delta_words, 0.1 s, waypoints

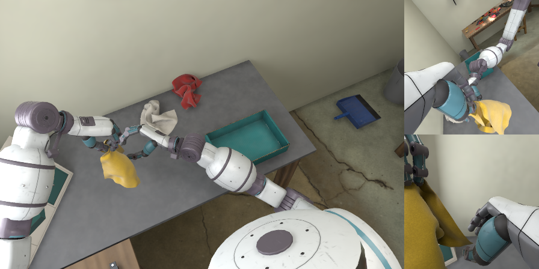R -320 1072 593, -85 44 -27, -47 -43 77, 37, tips 22 29 153, 30 87 154, 6 88 154. L -334 902 507, 0 100 0, -90 0 -44, 0, tips 21 -54 151, 29 -71 154, 6 -68 153. Base. Camera 2007, -3 85 52, 100 4 0

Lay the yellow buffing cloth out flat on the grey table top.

R left 15 down 7 near 7 tipaway 1 open 1t500499501i500499500m500500499 L right 0 open 1t503482493i500514495m500504498 B500500500
